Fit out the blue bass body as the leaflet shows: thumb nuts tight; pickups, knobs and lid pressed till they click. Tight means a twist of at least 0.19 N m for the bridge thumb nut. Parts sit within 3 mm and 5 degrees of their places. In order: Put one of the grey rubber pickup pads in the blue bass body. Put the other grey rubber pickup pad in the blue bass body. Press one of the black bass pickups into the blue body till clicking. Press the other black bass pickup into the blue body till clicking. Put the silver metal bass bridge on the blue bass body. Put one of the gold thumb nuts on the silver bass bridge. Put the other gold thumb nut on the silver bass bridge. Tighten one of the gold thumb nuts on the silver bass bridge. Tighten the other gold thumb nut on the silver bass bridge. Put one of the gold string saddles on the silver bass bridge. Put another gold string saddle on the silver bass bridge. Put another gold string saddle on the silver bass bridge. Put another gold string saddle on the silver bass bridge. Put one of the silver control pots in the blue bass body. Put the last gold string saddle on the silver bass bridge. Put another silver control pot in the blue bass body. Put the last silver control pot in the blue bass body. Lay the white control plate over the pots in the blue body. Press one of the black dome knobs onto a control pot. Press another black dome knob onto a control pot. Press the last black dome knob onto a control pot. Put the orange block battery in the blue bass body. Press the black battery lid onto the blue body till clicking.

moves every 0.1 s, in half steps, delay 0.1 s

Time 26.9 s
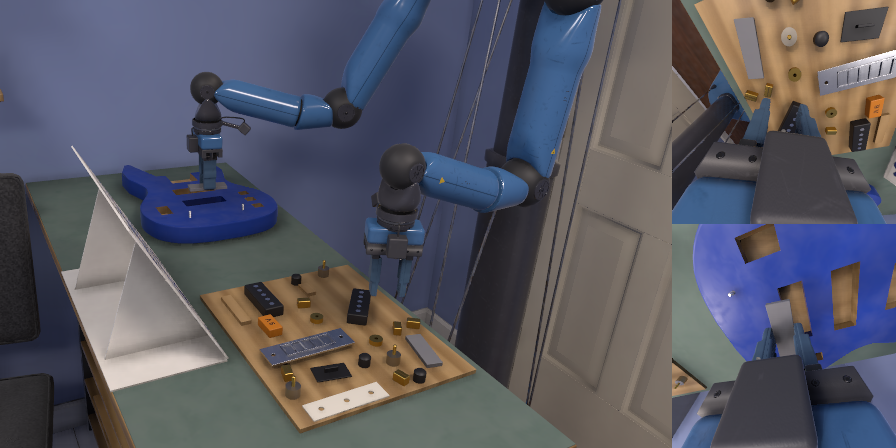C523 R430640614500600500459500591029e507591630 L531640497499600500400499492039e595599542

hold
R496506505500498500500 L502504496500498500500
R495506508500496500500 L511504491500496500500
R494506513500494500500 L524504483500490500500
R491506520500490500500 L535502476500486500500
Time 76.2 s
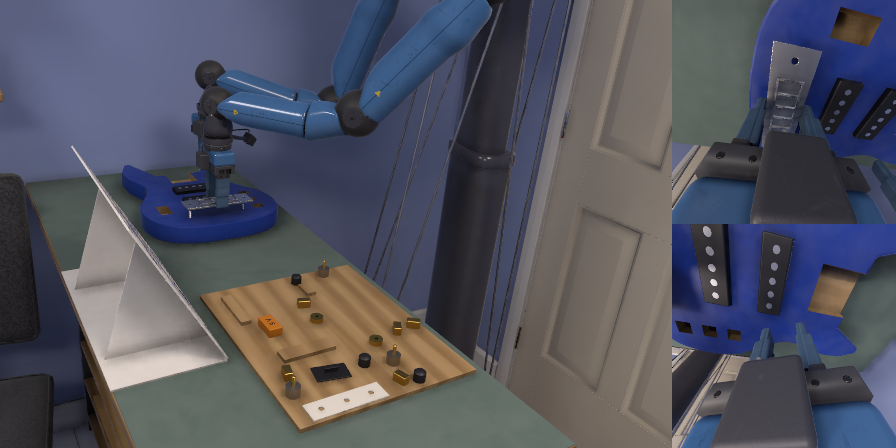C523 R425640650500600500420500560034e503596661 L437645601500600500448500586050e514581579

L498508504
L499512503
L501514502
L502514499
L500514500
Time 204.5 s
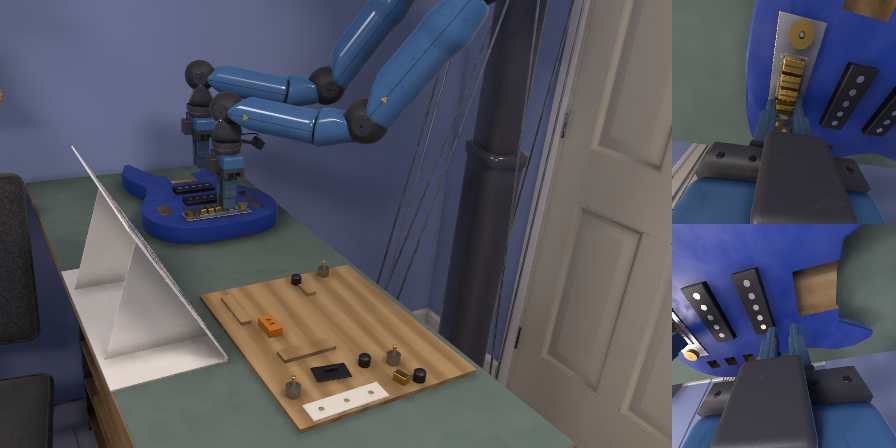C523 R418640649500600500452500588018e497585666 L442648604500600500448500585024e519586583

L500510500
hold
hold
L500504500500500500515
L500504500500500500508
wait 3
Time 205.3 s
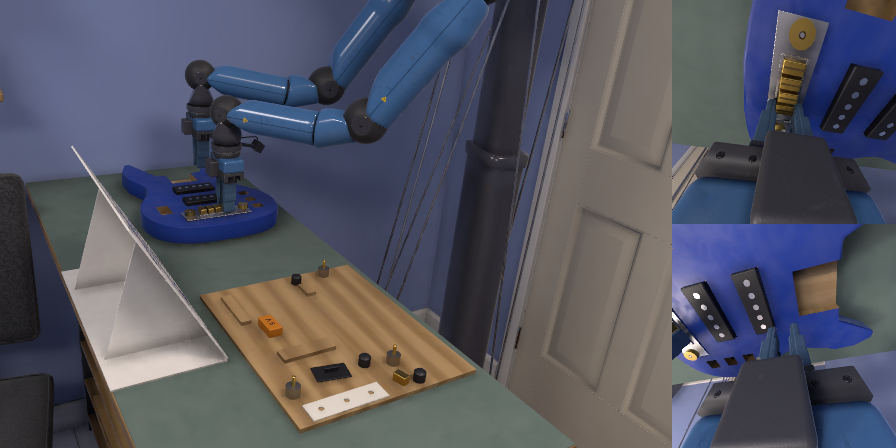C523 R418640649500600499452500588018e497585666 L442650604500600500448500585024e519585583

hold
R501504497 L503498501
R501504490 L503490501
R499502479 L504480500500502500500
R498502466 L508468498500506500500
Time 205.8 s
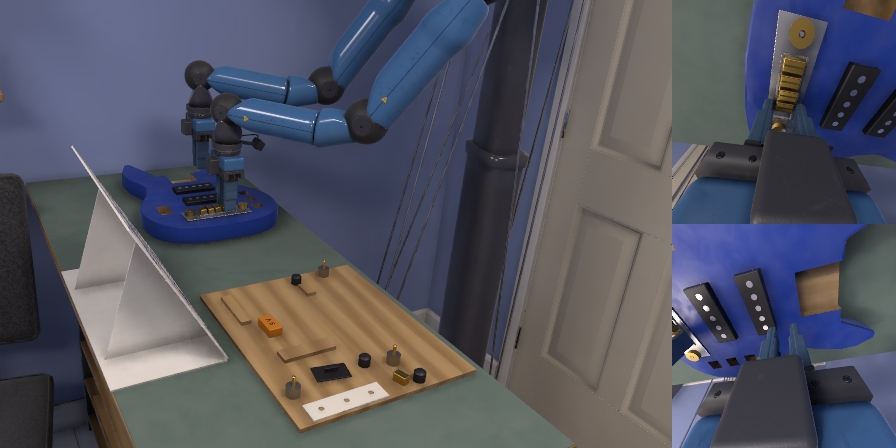C523 R418640648500600499452500588018e496585666 L442648604500600500448500585032e520586583

R499504456 L518466496500512500500
R498504452 L531472493500518500500
R497502450 L541484491500522500500
R497502453 L546496491499524498500
R498502462 L546502491499526498500
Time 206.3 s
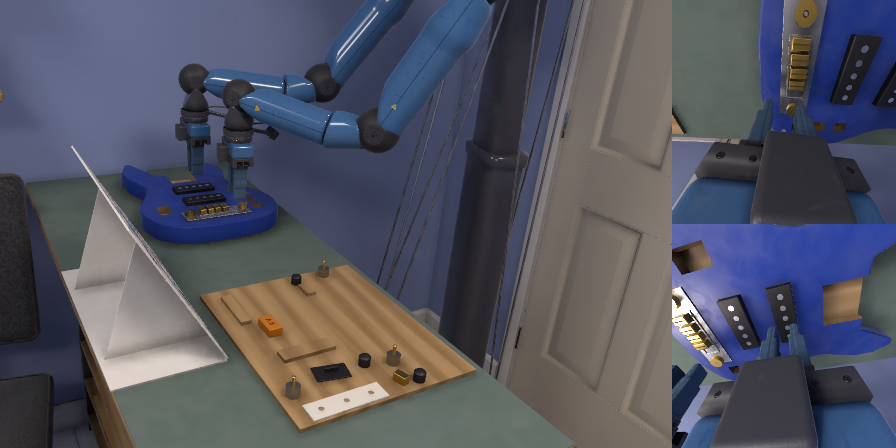C523 R417640635500600500452500588018e494582661 L450640603499600500462499592032e526589582

R499502472 L541504491500526500500
R499504484500500500500 L535504492500520500500
L523504495499514498500
L512504497499508498500
hold
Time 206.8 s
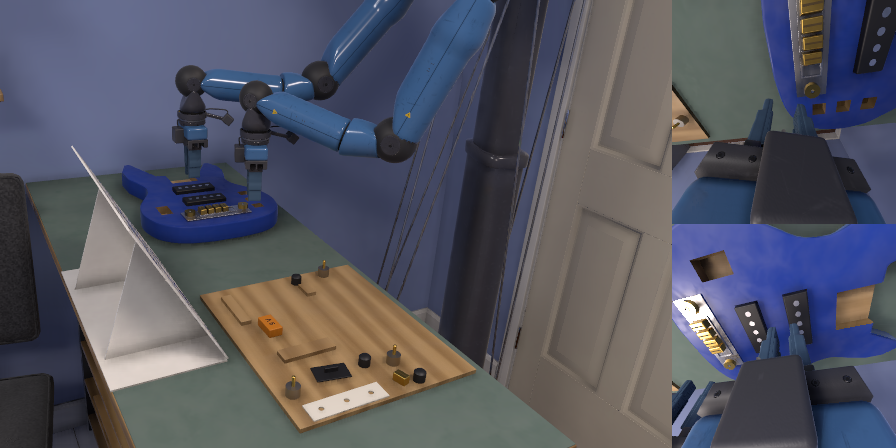C523 R417640630500600500452500588018e492580657 L459640601500600500480500598032e535594579

hold
hold
B500502502
B501508510
B501518520
B501528530
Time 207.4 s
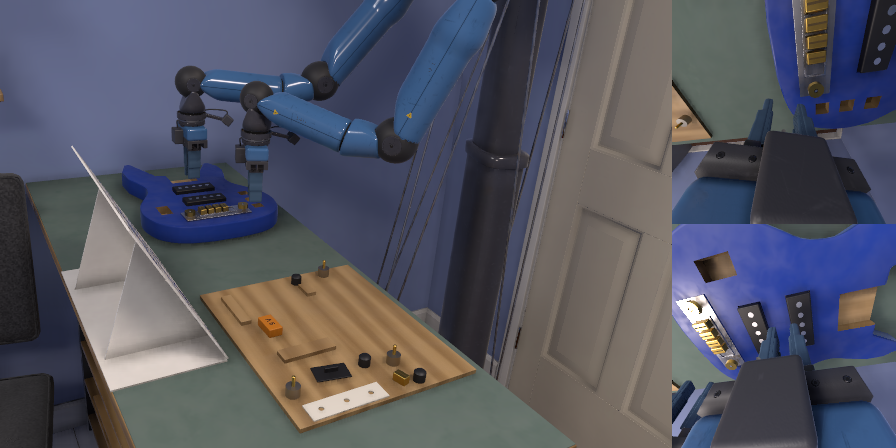C523 R417640627500600499451501587018e492581655 L460640598500600499479501598032e536594577

L503504489503500501500 B501536540
B501544549
B500550556
B500555561
B500559565
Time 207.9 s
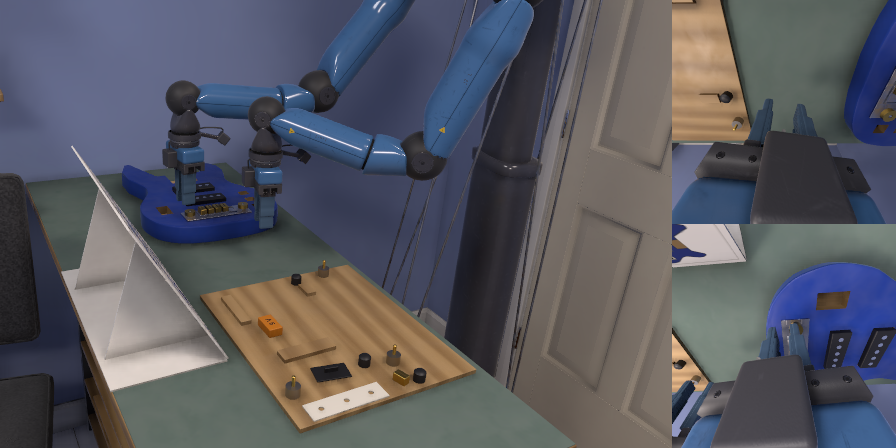C523 R424640580500600500437500578018e493581620 L471640558500600500463500593032e550594551

B500561568
B500562570
B500561570
B500560567
B500556562
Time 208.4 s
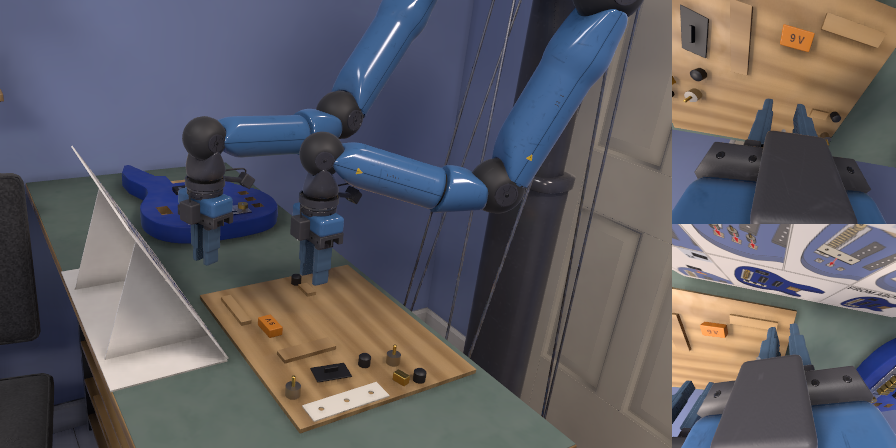C523 R450640510500600500419500559018e507580567 L501640501500600500440500580032e579594514

B500551557
B500544550
B501537542
B501528533
B501519523
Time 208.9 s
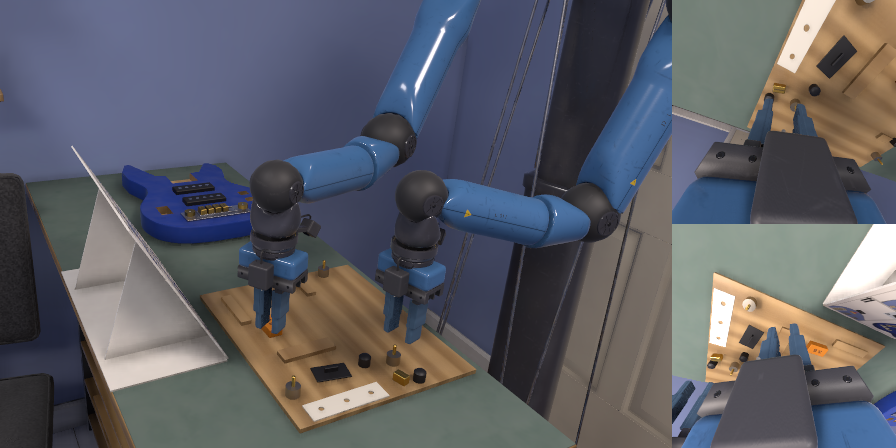C523 R487640458500600500408500539018e530580524 L539640460499600501424499565032e613594490

B501510512
hold
hold
hold
hold
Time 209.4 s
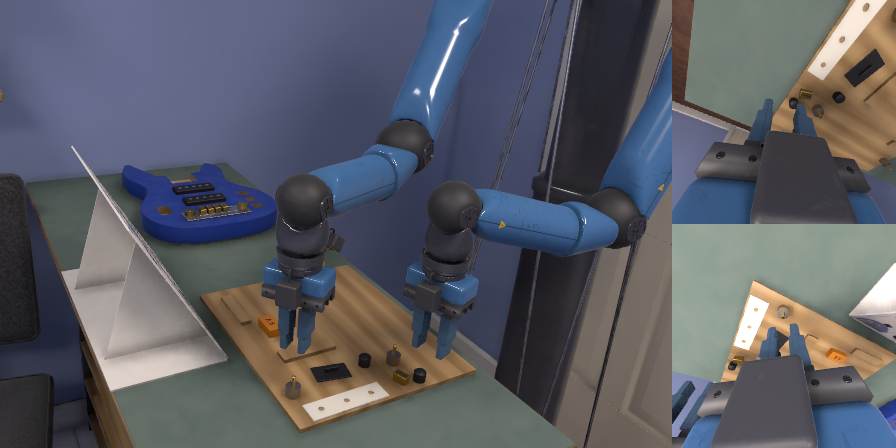C523 R492640452500600500407500537018e533581521 L544640456500600500422500563032e616594488

hold
hold
R502508496 L502502496500504500500
R502518496 L501504497500508500500
R502530496 L501504494500512500500
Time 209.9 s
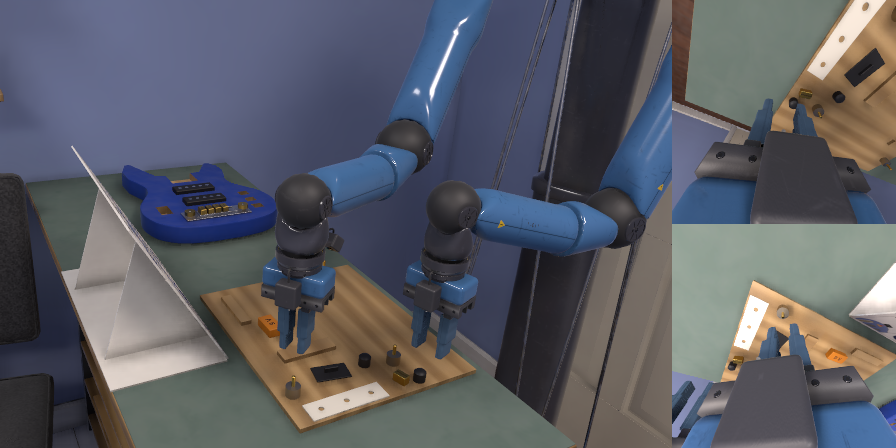C523 R493640451500600500407500537018e533580521 L544640455500600500423500564032e616594488

R504538495 L504504491500518500500
R504542495 L505504485500520500500
R502540496 L507504484500520500500
R502530499 L505504490500514500500
R500518500 L502502496500508500500
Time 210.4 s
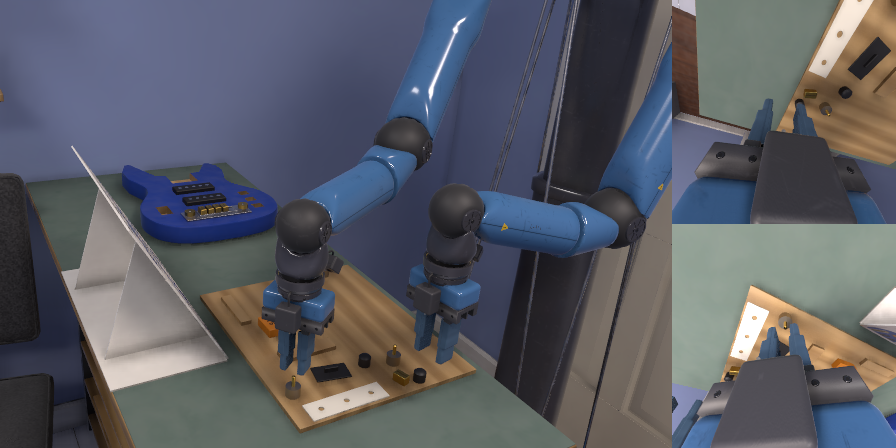C523 R493650450500600500407500537018e532579519 L545640453500600500434500576032e616594487

R498512501 L502502499
L500502500500502500500
hold
L500504500
hold
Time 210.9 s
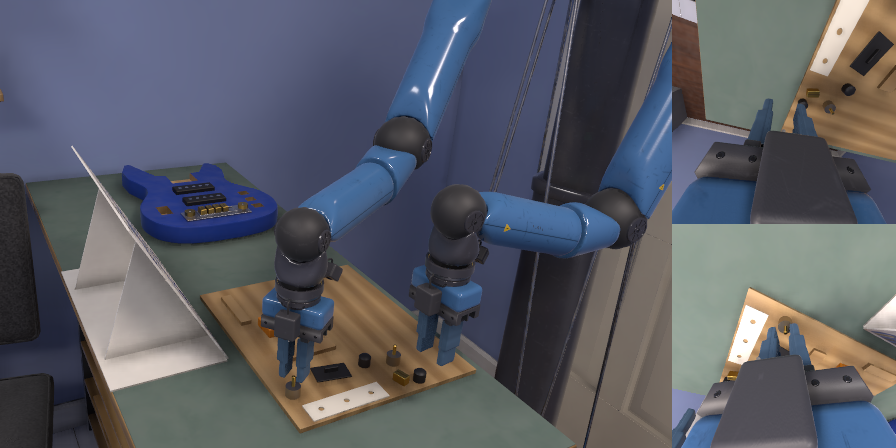C523 R493652450500600500407500537018e532579518 L545640452500600501438499578032e616594487

hold
hold
R499516503
R499528506
R500526504
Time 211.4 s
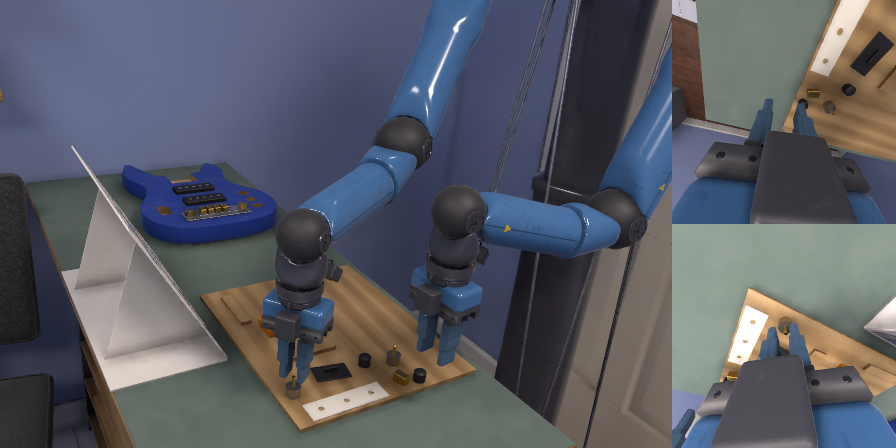C523 R493653450500600500407500537018e532579518 L545640452500600501438499578032e616594487

R501518502
hold
hold
R500504500500500500482
hold
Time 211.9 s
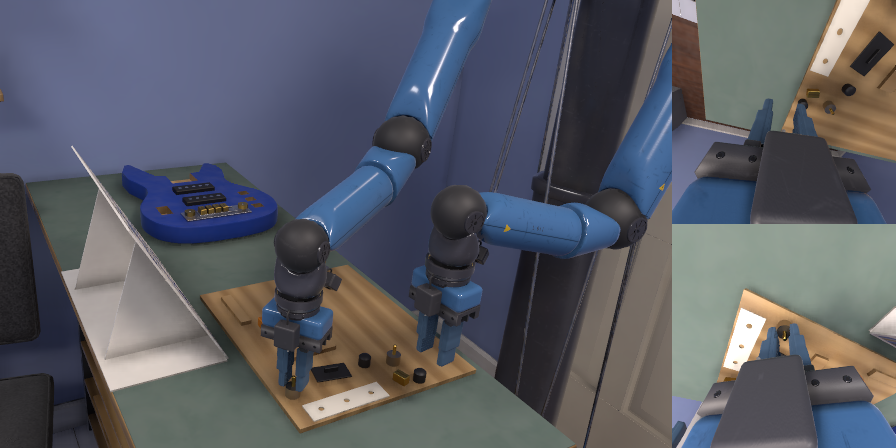C523 R493657451500600500407500537018e532578518 L545640452500600501438499578032e616594487

hold
hold
hold
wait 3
R501492502 L498504501500506500500
R500480504 L499504503500514500500
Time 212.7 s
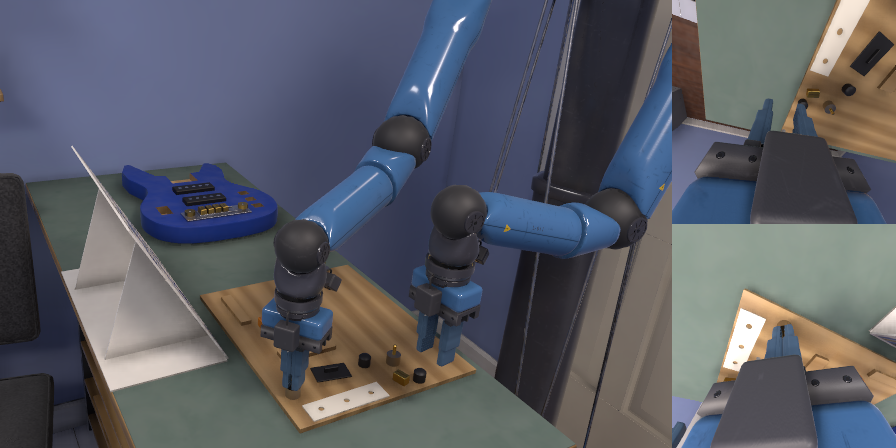C523 R493657451500600500407500537004e531578518 L545640452500600501438499578032e616594487

R498462515500502500500 L498502504500526500500
R495446529 L496502505500538500500
R492446547500502500500 L494502509498552501500
R488452568502504499500 L492504510498564501500
R484470592502506499500 L492504510500574500500
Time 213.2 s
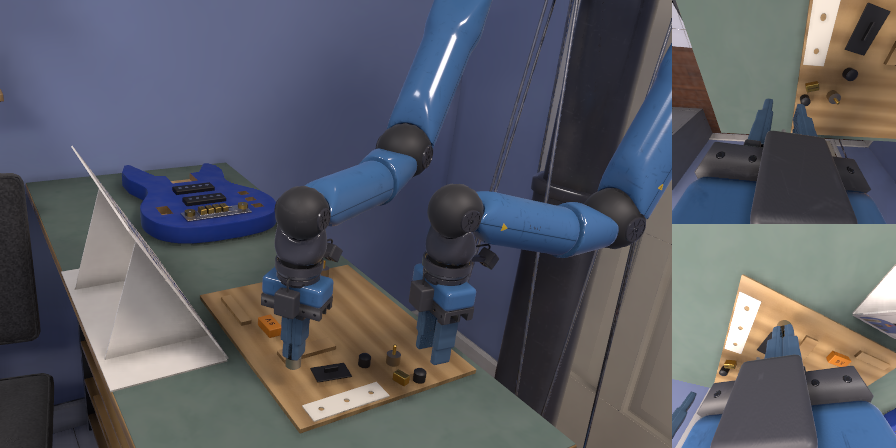C523 R492645457500600499407500538004e534584526 L544640453500600500464500593032e616593487

R478488610503506501500 L490502511500582500500
R475500623503506501500 L488502512500588500500
R475502631500508500500 L490504511500588500500
R476504632500508500500 L490504511500588500500
R478506629502506499500 L490504511500588500500
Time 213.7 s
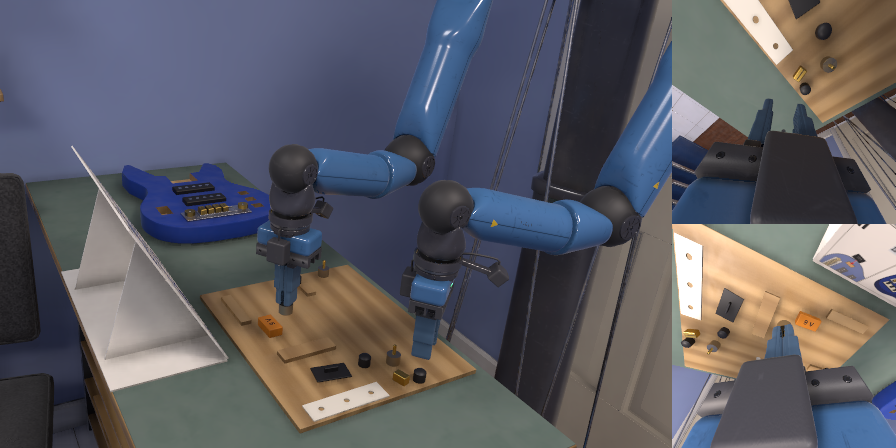C523 R486640487500600499410500543004e540594546 L542640456500600500541500591032e614593488

R480506613503506501500 L490502511500588500500
R483504595503506501500 L490504511500588500500
R486504572 L490504511500588500500
R489506551500502500500 L489504509500588500500
R494506532 L489504509500588500500
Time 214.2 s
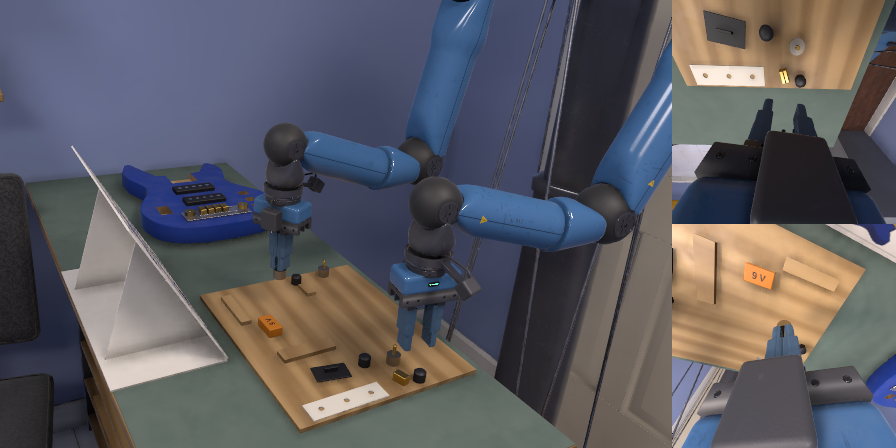C523 R481640516500600500412500548004e546598559 L539640459501600500596499529032e612592488

R496504517501502502500 L490508511501586502500
L490522511501578502500
L492534510500570500500
L494542506498558501500
L496546505498544501500
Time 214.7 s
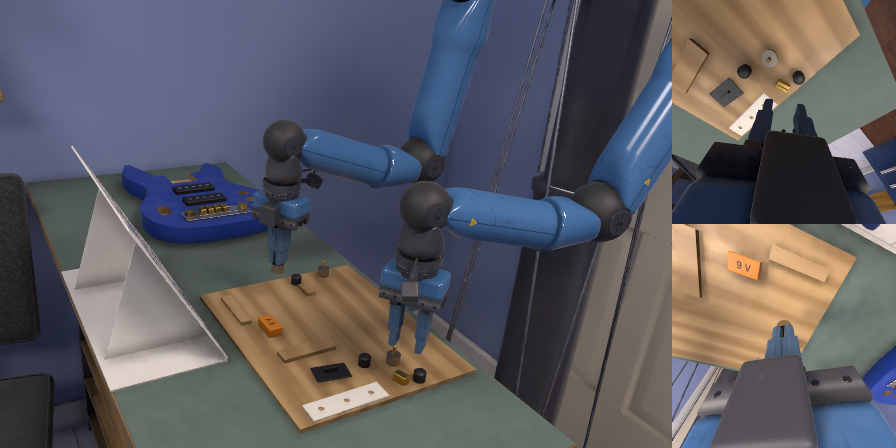C523 R480640520499600500413499549004e547598561 L536644462501600500589499454032e610592489

L499540506500528500500
L498526504500516500500
L498514501500508500500
L500508500
hold
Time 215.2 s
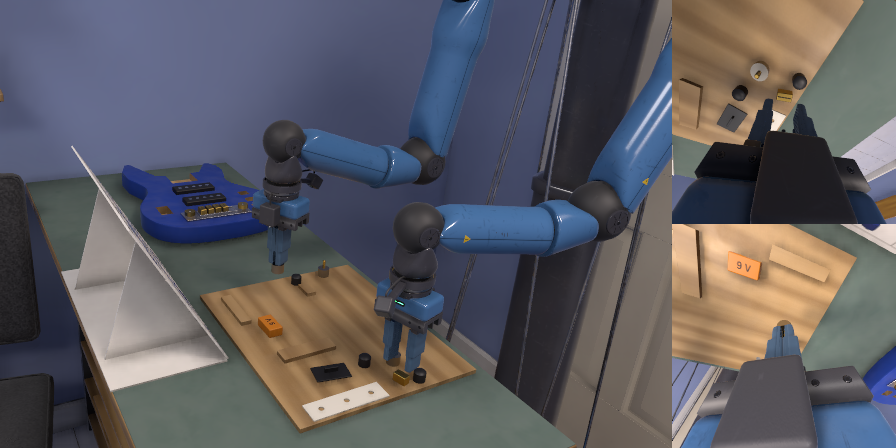C523 R480640520499600500413500549004e547598561 L535652463501600500574499433032e610592489

hold
hold
L500516500
L501532502
L503538501500498500500
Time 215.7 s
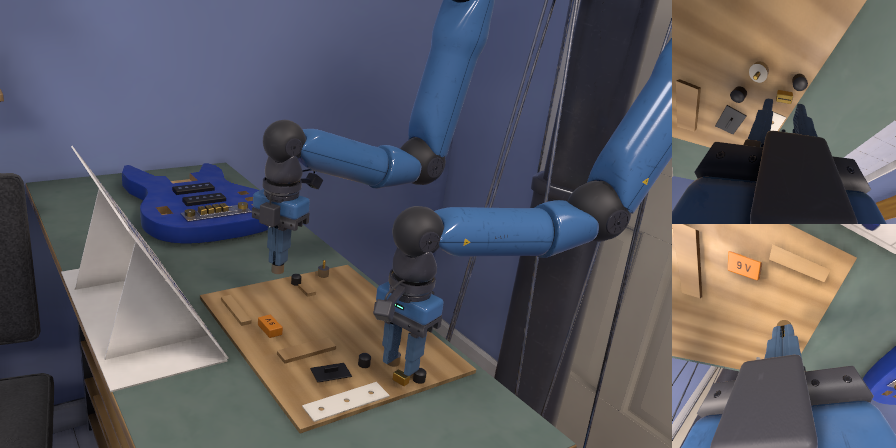C523 R480640520499600500413499549004e547598561 L535654463501600500574499433032e610592489

L502538499
L500526500
L500514500
hold
hold
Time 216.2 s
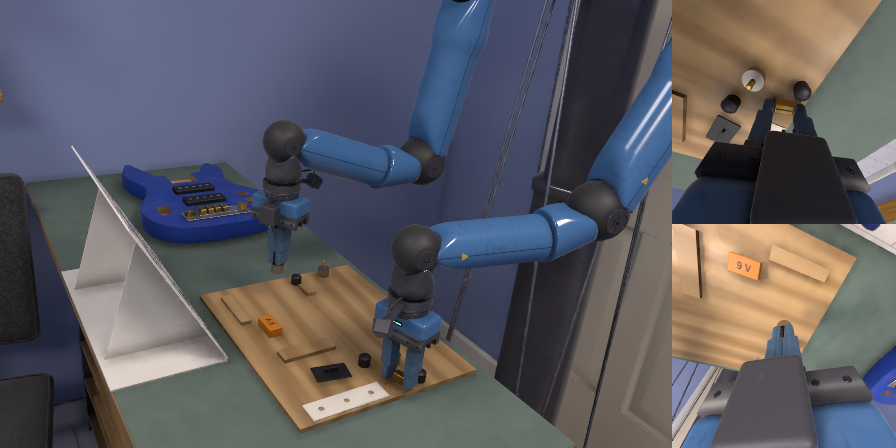C523 R480640520499600500413500549004e547598561 L535660462501600500575499433032e610591489

L501502502500500500479
hold
L500504500
hold
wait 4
L500496500
